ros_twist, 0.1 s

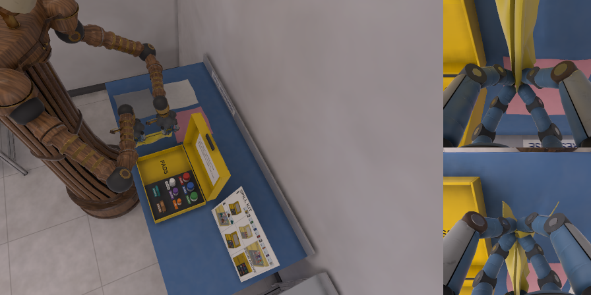R 379 -9 954, 4 2 -100, 30 95 4, 9, tips 0 -14 176, 13 -1 176, -1 15 176, -14 0 176. L 566 88 956, 13 6 -99, -95 30 -10, 14, tips 0 18 176, 15 -1 175, 0 -15 175, -15 0 175. Base. Camera 793 -830 2392, 6 50 -86, 99 7 11

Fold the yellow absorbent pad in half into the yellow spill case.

right_twist: {linear: {x: 0.004, y: -0.008, z: -0.091}, angular: {x: 0.00, y: 0.00, z: 0.00}}
right_gripper: {position: 0.000}
right_thumb: {thumb_x: 0.000, thumb_y: 0.000, thumb_z: 0.000}
right_index: {index_x: 0.000, index_y: 0.000, index_z: 0.000}
right_middle: {middle_x: 0.000, middle_y: 0.000, middle_z: 0.000}
right_ring: {ring_x: 0.000, ring_y: 0.000, ring_z: 0.000}
left_twist: {linear: {x: 0.005, y: -0.006, z: -0.103}, angular: {x: 0.00, y: 0.00, z: 0.00}}
left_gripper: {position: 0.013}
left_thumb: {thumb_x: 0.000, thumb_y: 0.000, thumb_z: 0.000}
left_index: {index_x: 0.000, index_y: 0.000, index_z: 0.000}
left_middle: {middle_x: 0.000, middle_y: 0.000, middle_z: 0.000}
left_ring: {ring_x: 0.000, ring_y: 0.000, ring_z: 0.000}
cmd_vel: {linear: {x: 0.000, y: 0.000}, angular: {z: 0.00}}
